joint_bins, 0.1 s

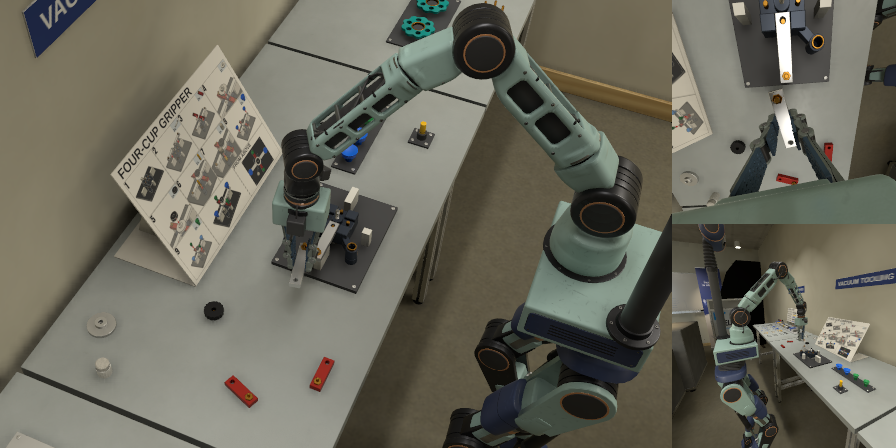R joints -3 40 20 98 -18 45 -70, 524 156 114, 0 0 -100, -98 -19 0, 21. Torso joints 387. Base. Camera 110 1099 1424, 22 -61 -76, -92 -38 4

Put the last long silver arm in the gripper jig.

138 123 128 133 131 127 122 0 128 128 128 128
